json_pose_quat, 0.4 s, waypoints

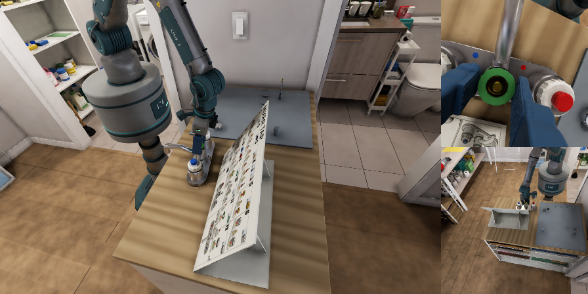R 442 -240 92, -26 6 -96, -6 99 8, 39. Base. Camera 694 -761 615, -23 68 -70, 97 24 -8
{"arm": {"position": [0.442, -0.240, 0.092], "rotation": [0.130, 0.037, -0.990, -0.038], "gripper": 0.039}, "base": [0.000, 0.000, 0.000]}

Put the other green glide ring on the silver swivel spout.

{"arm": {"position": [0.441, -0.240, 0.089], "gripper": 0.034}}
